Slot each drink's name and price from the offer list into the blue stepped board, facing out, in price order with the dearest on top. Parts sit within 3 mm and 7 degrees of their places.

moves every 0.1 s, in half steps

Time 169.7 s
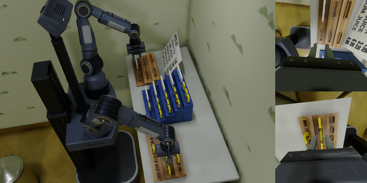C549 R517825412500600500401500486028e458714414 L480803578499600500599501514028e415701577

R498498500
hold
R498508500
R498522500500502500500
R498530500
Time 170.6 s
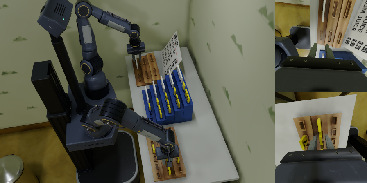C549 R517833412500600500401500487028e463717413 L480803578499600500599501514028e415701577

hold
R498502500
hold
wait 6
R498498502500500500472
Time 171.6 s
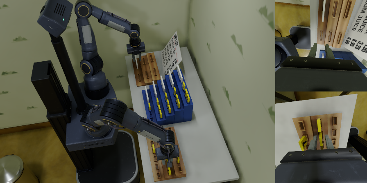C549 R517833412500600500401500487028e463718412 L480803578499600500599501514028e415701577

hold
hold
hold
hold
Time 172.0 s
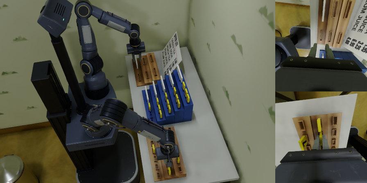C549 R517833412500600500401500487008e463718412 L480803578499600500599501514028e415701577

hold
R498488500
R498468500
R498444502
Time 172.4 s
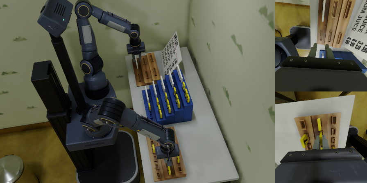C549 R517829412500600500401500487007e462716413 L480803578499600500599501514028e415701577

R497422506
R491420529
R485438562
R480462587
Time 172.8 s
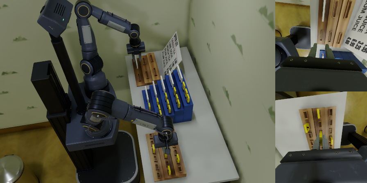C549 R515814421500600500401500487007e453710417 L480803578499600500599501514028e415701577

R475486598
R472498604
R472504604
R474506606500498500500
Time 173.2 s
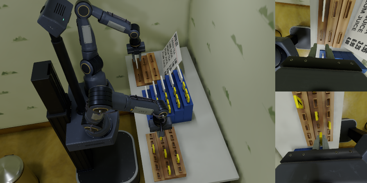C549 R510814441500600500401500487007e451707421 L480803578499600500599501514028e415701577

R476508606
R474510608
R474512606502500500500
R476512602e539510526
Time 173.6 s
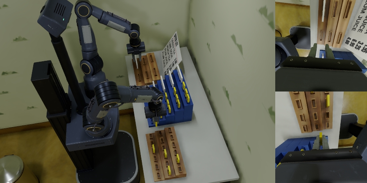C549 R505816464500600500401500486007e458708427 L480803578499600500599501514028e415701577

R474512604
R474516602
R475520598
R481532575
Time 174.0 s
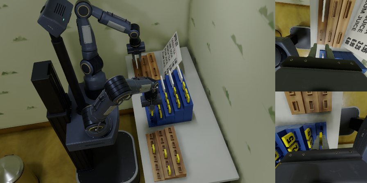C549 R500821488500600500401500486007e467710436 L480803578499600500599501514028e415702577

R487546548
R494544519
R496530504
R498518500
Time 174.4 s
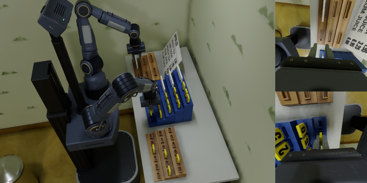C549 R499829492500600500401500486007e475714443 L480803578499600500599501514028e415702577

R498510498
R498506498
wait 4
R500498498
hold
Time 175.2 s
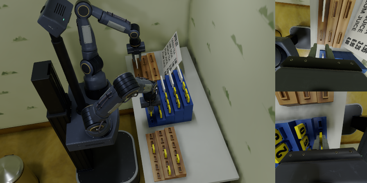C549 R499830492500600500401500486007e476714444 L480803578499600500599501514028e415702577

hold
hold
R498502498500498500500
R498504498
R498506498
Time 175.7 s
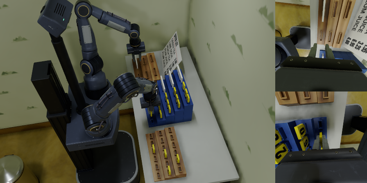C549 R499831492500600500401500485007e476715444 L480803578499600500599501514028e415702577

R500508500
R500512500
R498514500
R498514498
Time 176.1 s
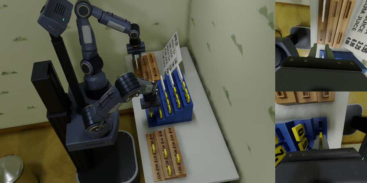C549 R499833492500600500401500485007e478716445 L480803578499600500599501514028e415701577

R500514498
R500508498
hold
hold
R500502498500500498521
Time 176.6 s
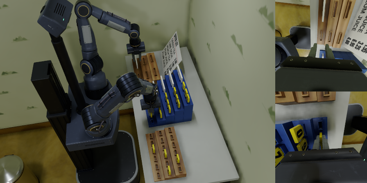C549 R499835492500600500401500485007e479717446 L480803578499600500599501514028e415701577

hold
hold
hold
R498500498500500500500
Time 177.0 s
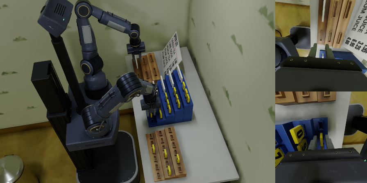C549 R499836492500600500401500485028e479717446 L480803578499600500599501514028e415702577

hold
R498484498
R498460500
R499438494
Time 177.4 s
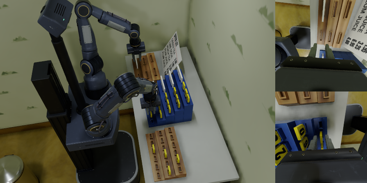C549 R499832492500600500401500485028e476715444 L480803578499600500599501514028e415702577

R500422482
R501430460
R500458430
R501482407
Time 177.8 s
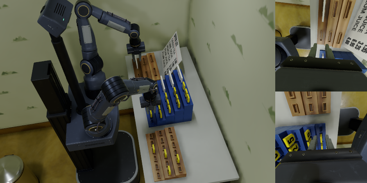C549 R499818480500600501401500485028e465709434 L480803578499600500599501514028e415702577

R502498399
R502504401
R500506399
R500506401498502500500
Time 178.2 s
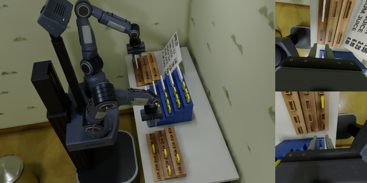C549 R500819461500600501401500485028e455707425 L480803578499600500599501514028e415701577

R500504401
R501506403
R500510401
R501520421
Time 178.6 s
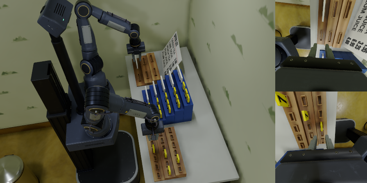C549 R501821438500600500401500486028e448707421 L480803578499600500599501514028e415701577

R498536452
R498538480
R497526494
R496512498
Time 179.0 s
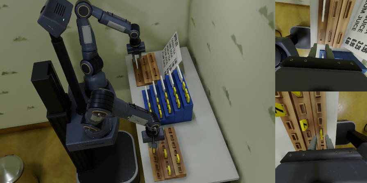C549 R501828434500600500401500486028e452709419 L480803578499600500599501514028e415701577

R496504500
hold
hold
hold
R498516500
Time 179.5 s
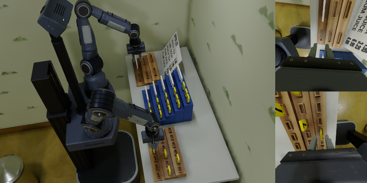C549 R500829434500600500401500486028e453709419 L480803578499600500599501514028e415701577

R498530500
R498532500
R498526500
R498518500
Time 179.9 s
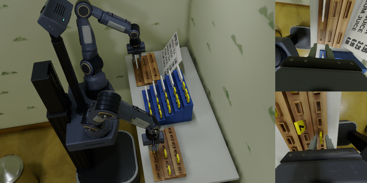C549 R500835434500600500401500486028e458712418 L480803578499600500599501514028e415701577

R498512500
R498506500
R498504500
hold
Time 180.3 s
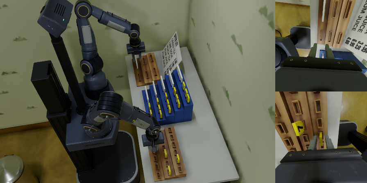C549 R500837434500600500401500486028e460713418 L480803578499600500599501514028e415701577

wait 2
R500498500500500500472
hold
R498498500
hold
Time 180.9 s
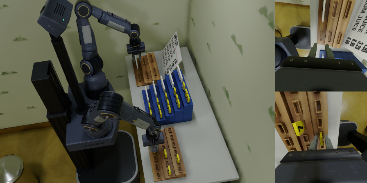C549 R500837434500600500401500486017e460713418 L480803578499600500599501514028e415701577

hold
hold
R498488500
R498468500
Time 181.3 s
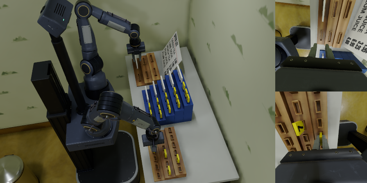C549 R500837434500600500401500486007e460713418 L480803578499600500599501514028e415702577

R498452514
R499444540
R500454570
R499474595
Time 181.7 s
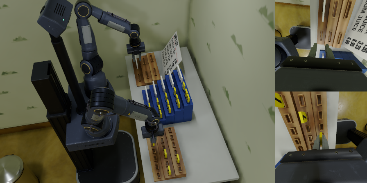C549 R500826442500600500401500486007e453708421 L480803578499600500599501514028e415701577

R498488607
R499490611
R499490611502498500500
R499490611
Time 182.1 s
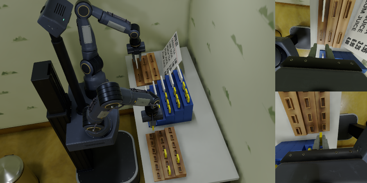C549 R501824463500600499401500486007e461709428 L480803578499600500599501514028e415701577

R499502597
R498520569
R498528536
R498524514
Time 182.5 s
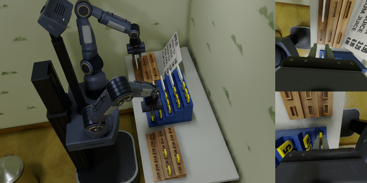C549 R501827481500600500401500485007e470712436 L480803578499600500599501514028e415702577

R498516502
R498512498
hold
hold
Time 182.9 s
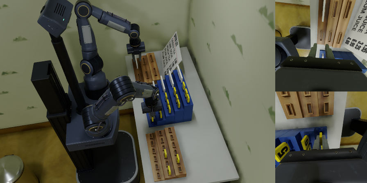C549 R500830482500600500401500485007e472713438 L480803578499600500599501514028e415702577

hold
R498502498
R498504498
R498508500
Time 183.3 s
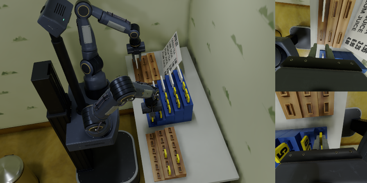C549 R500830482500600500401500485007e472713438 L480803578499600500599501514028e415702577

R498510500
R498512498
R498514498
R498516500
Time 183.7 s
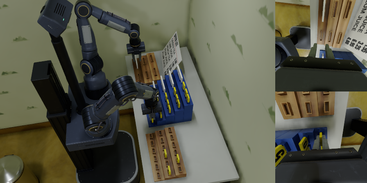C549 R500833482500600500401500485007e474714439 L480803578499600500599501514028e415701577

R500516498
R500510498
R500504498
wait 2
R500502498500500500521
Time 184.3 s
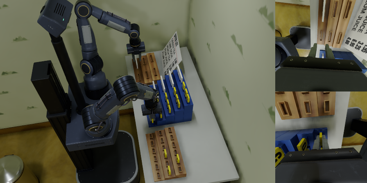C549 R500835482500600500401500485007e476715440 L480803578499600500599501514028e415701577

hold
hold
R500502498500500498500
hold
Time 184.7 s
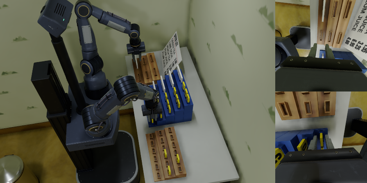C549 R500835482500600500401500485028e476715440 L480803578499600500599501514028e415702577

hold
R498484498
R498458500
R497432490
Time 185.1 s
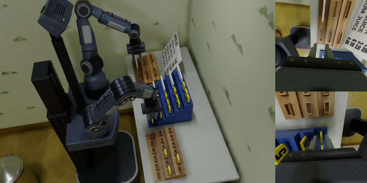C549 R500830482500600500401500485028e473713438 L480803578499600500599501514028e415702577

R497418474
R498418450
R498430428
R496442412
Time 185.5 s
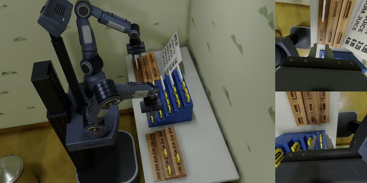C549 R500813469500600501401500485028e456707429 L480803578499600500599501514028e415701577

R495448408
R495448406
R495448408
R495464422
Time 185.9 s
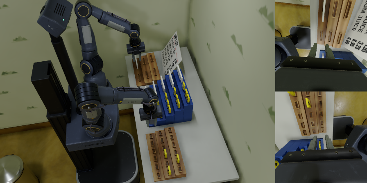C549 R499802450500600501401500485028e439704423 L480803578499600500599501514028e415701577

R495494444
R496510468
R498508486
hold
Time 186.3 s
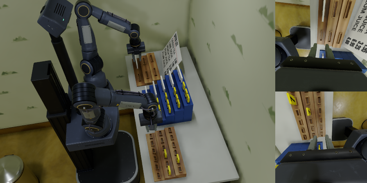C549 R499804444500600501401500485028e436703423 L480803578499600500599501514028e415701577

hold
hold
hold
hold
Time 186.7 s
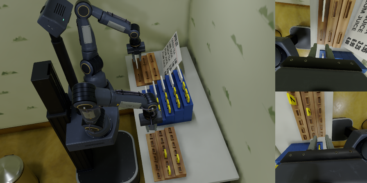C549 R499804444500600500401500485028e436703423 L480803578499600500599501514028e415701577

hold
hold
